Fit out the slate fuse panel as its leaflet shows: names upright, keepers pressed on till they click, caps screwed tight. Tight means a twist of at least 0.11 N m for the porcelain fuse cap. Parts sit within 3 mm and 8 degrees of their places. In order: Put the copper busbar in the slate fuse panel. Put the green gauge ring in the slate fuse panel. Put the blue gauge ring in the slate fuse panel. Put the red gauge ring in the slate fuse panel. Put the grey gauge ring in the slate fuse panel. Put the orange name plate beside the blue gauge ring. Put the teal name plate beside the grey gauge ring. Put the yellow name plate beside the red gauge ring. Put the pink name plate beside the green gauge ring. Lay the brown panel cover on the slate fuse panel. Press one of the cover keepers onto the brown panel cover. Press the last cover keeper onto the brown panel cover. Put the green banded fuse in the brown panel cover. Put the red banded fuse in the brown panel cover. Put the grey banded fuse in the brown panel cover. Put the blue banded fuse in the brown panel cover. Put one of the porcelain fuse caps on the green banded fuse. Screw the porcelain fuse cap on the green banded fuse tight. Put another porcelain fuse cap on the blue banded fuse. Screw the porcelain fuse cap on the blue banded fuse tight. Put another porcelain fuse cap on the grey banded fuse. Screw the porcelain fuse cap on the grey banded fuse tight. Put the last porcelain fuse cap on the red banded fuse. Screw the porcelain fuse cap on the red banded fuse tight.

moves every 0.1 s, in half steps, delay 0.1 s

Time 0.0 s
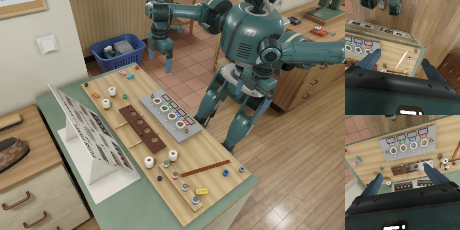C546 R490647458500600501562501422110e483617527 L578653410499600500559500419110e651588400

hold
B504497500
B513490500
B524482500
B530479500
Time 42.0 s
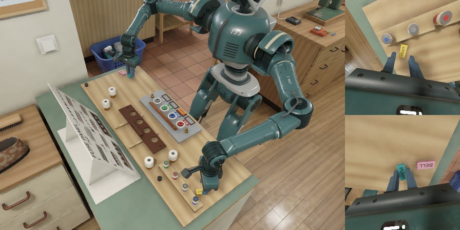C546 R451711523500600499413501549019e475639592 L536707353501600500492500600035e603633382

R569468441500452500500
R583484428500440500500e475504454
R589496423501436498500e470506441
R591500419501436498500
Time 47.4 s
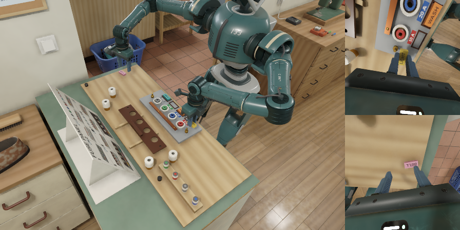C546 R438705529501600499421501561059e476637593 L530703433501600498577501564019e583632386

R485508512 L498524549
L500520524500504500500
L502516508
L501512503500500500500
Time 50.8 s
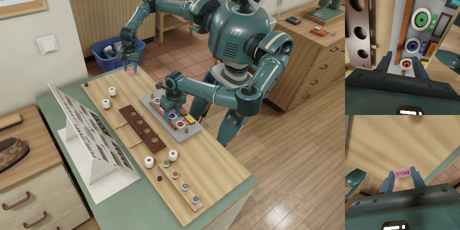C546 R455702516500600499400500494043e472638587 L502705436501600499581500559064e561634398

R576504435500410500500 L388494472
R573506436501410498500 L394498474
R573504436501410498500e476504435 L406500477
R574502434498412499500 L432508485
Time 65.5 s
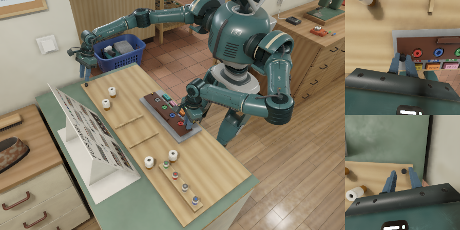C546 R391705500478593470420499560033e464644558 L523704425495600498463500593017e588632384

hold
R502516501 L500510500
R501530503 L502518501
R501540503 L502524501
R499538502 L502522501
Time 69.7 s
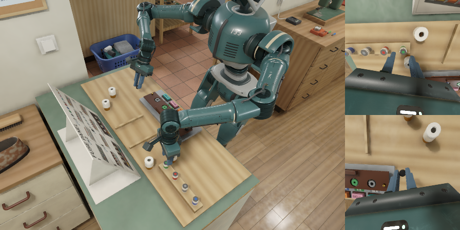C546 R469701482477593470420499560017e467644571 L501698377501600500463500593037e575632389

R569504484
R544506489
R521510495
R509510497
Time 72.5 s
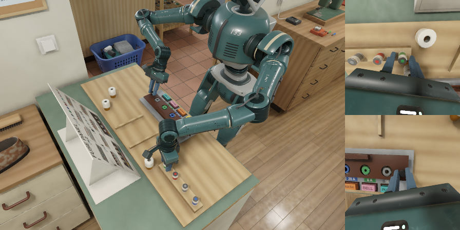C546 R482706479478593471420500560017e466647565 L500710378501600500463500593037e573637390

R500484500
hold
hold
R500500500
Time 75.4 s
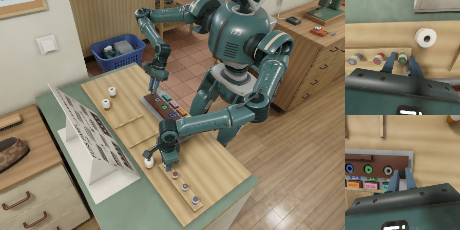C546 R482704479478593471420500560017e466646565 L500710378501600500463500593037e573637390

R498520499
R500524500
R500522500
R500520500
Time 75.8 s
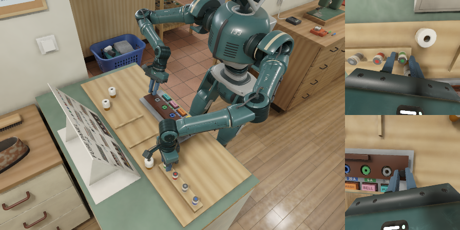C546 R482708479478593471420500560017e466648565 L500710378501600500463500593037e573637390

R500518500
hold
R498518499
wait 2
R498510499
R498504499
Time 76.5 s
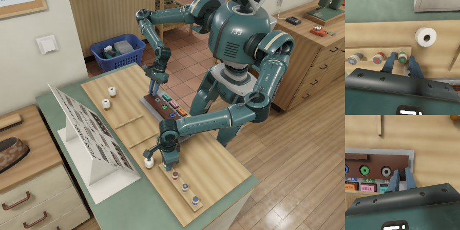C546 R482708479477593470420499560017e466648565 L501710378501600500463500593037e573637390

R498500499
R499498497
hold
hold
hold
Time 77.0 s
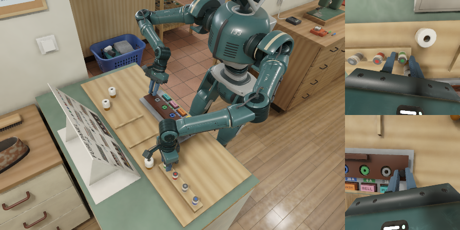C546 R482708479478593471420499560017e466648565 L500710378501600500463500593037e573637390

R499498497500500500514 L500500500500500500471
R499498497500500500511
R500498500
hold
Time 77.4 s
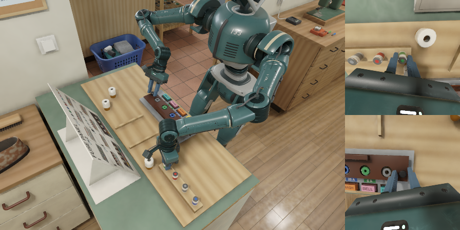C546 R482708478478593471420499560028e466648565 L500710378501600500463500593021e573637390

hold
hold
R500492500 L500490500
R500476500 L501472498
R489464512501506498500 L499448504
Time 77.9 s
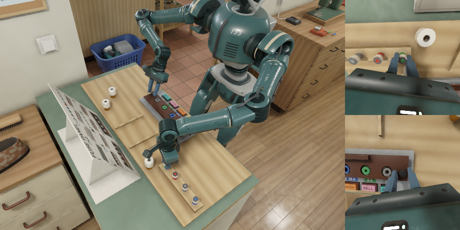C546 R482705478478593471420499560028e466647565 L500707378501600500463500593021e574636390

R473462530505520496500 L499426519
R453464551508540491500e502470533 L497420547
R440466563512560486500e502466536 L496434577
R433468573514572480500e507474536 L496458601
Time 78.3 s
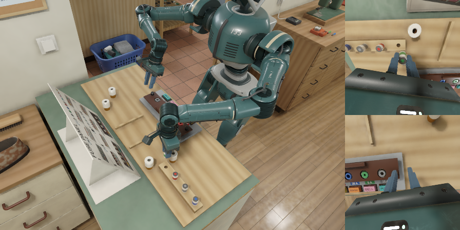C546 R473698488477596482438500579028e466641571 L500693387501600500463500593021e576629389

R435472574511576476500e510482538 L497482611
R436476573509578477500e512486539 L495496618
R436478570507578476500e512482539 L491500617
R439478565503572478500e515488539 L489500619
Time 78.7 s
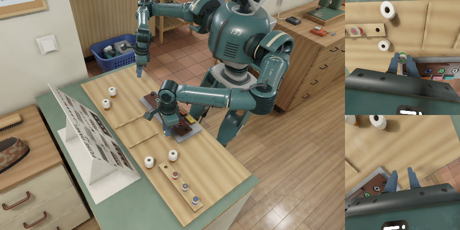C546 R459692502489599498489501599028e469638580 L499690410501600500463500593021e572627390

R443478558499560480500e516492537 L492500618
R457480546499540487500e513490531 L495500618
R467484531499518494500 L497504614
R482490516 L498504610
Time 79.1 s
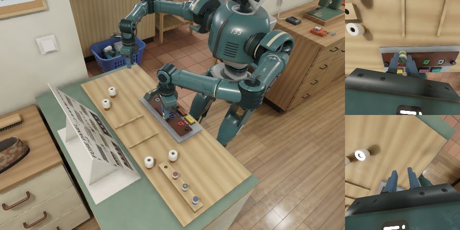C546 R449688512499600499520501598028e471636586 L498690435501600500463500593021e564626396

L498510610
R499500502 L496520601
L496534587
L498538559
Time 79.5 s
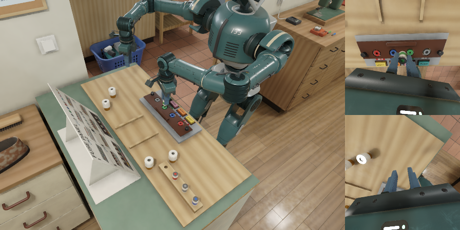C546 R448688513499600499520501598028e472636586 L497694455501600500463500593021e554628404

L500532532
L499522512
L499514502
L499508502
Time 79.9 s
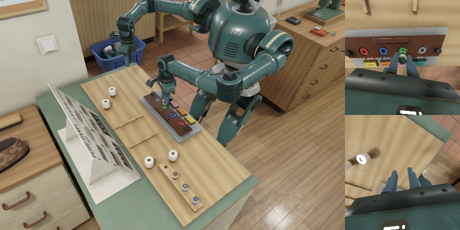C546 R448688513499600499520501598028e472636586 L497700460501600500463500593021e551631407

hold
hold
hold
L500512500
L500522500
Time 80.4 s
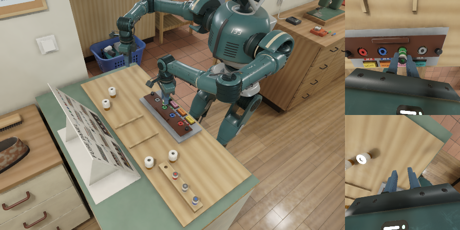C546 R448688513499600499520501598028e472636586 L497701460501600500463500593021e551632407

L500528500e498508503
L499524502
R500500500 L499518502
L500510500
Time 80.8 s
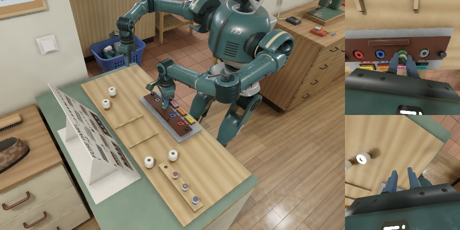C546 R448688513499600499520501598028e472635586 L497706460501600501463500593021e551633408

L500504500
hold
hold
L501504498500500500514
L501504498500500500511
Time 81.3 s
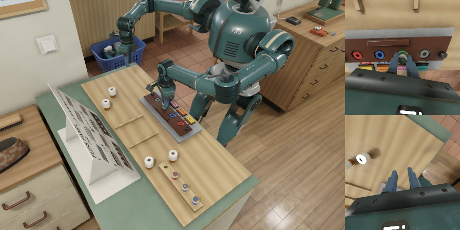C546 R448688513499600499520501598028e472635586 L497706460501600500463500593021e551634408

hold
L500500500
L500490500
L499472502
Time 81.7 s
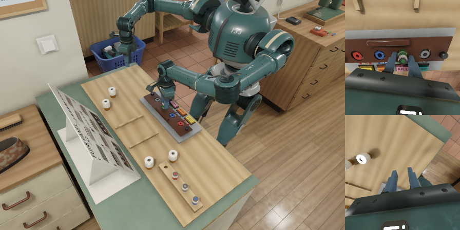C546 R448688513499600499520501598028e472635586 L497706460501600500463500593032e551633407

L500460493
L505456479
L508466452
L512478421
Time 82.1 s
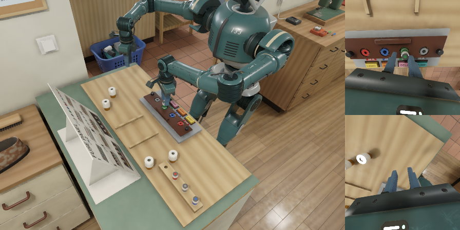C546 R448688513499600499520501598028e472635586 L498698455501600500463500593032e554629404

L514490401500500500505
L514498391
L512500390
L512500387
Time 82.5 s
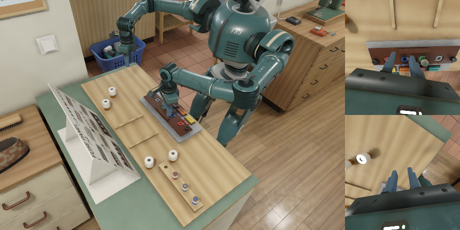C546 R448688513499600499520501598028e472635586 L501697433501600500463500593037e566628394

L513500388
L514498391
L514498394
L514498394
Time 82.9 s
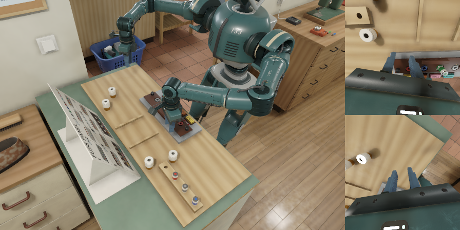C546 R448688513499600499520501598028e472635586 L503696411501600501463500593037e576629389

L514498394
L515498396
L515498396
L514500394
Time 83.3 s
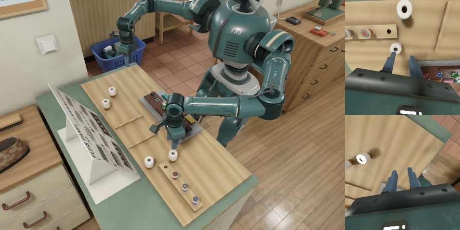C546 R448688513499600499520501598028e472635586 L506696389501600501463500593037e582629386

L512502397
L512506404
L510508422
L508512445
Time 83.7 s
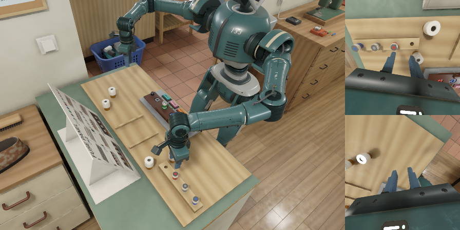C546 R448688513499600499520501598028e472635586 L509697369501600501463500593037e582631386

L503510471
L501506488
hold
hold
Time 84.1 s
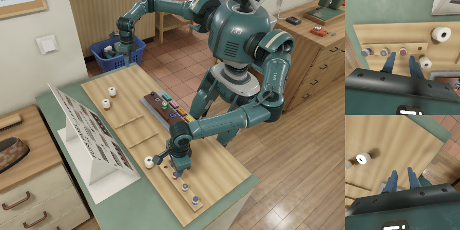C546 R448688513499600499520501598028e472635586 L509698365501600500463500593037e581632386

hold
L501516503
L499532504
L499546504e491512503
L499546502e492514504
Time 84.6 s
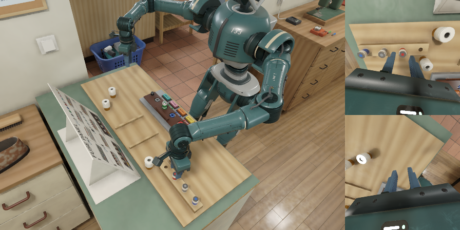C546 R448688513499600499520501598028e472635586 L509704366501600500463500593037e580634387

L500538500
L500526500
L500512500
hold
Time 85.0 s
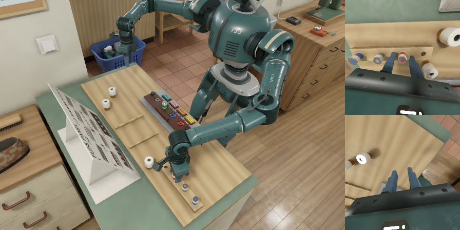C546 R448688513499600499520501598028e472635586 L509710366501600500463500593037e580636387

hold
L500500500500500500471
hold
hold
hold
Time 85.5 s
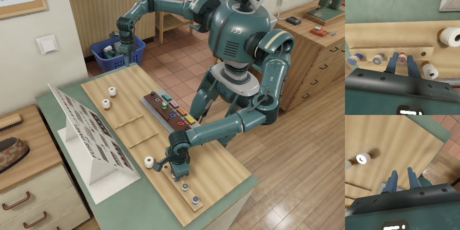C546 R448688513499600499520501598028e472635586 L509710366501600500463500593021e580636387

L500496500
L501480498
L503460499
L503442509
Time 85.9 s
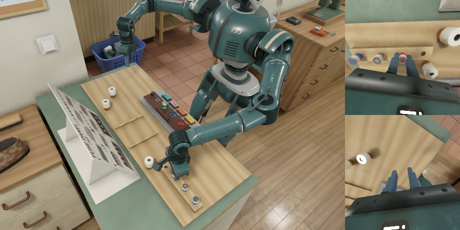C546 R448688513499600499520501598028e472635586 L509707366501600500463500593021e581634387

L505432528
L507438558
L509454586
L511476604
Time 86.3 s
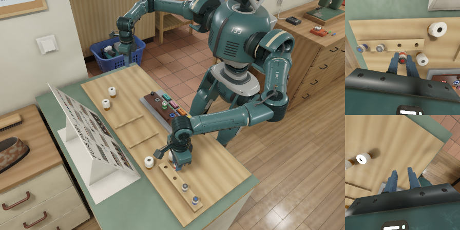C546 R448688513499600499520501598028e472635586 L511695374501600500463500593021e586628385

L511490609
L511500612
L511502612e493490503
L512502610
